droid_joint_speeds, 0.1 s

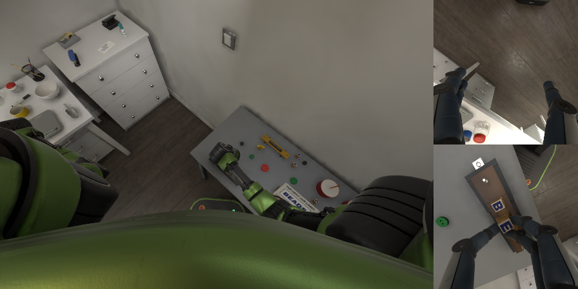R joints -41 -3 83 -35 -91 -76, 368 -41 94, -7 4 -100, -48 88 7, 9, tips 0 -16 145, 12 15 147, -12 5 145. L joints 65 31 65 -38 -110 -74, 251 741 262, 0 0 -100, -100 0 0, 126, tips 0 75 145, 12 -74 147, -12 -74 147. Torso joints 828. Base. Camera 91 7 1029, 39 3 -92, 8 -100 0

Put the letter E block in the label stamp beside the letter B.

[0.00, -0.01, -0.16, 0.00, 0.14, 0.10, 1.00, 0.000, 0.000, 0.000, 0.000, 0.000, 0.000, 0.000, 0.000, 0.000, 0.00, 0.00, 0.01, 0.00, 0.00, 0.00, 0.00, 0.000, 0.000, 0.000, 0.000, 0.000, 0.000, 0.000, 0.000, 0.000, 0.000, 0.000, 0.000, 0.00]
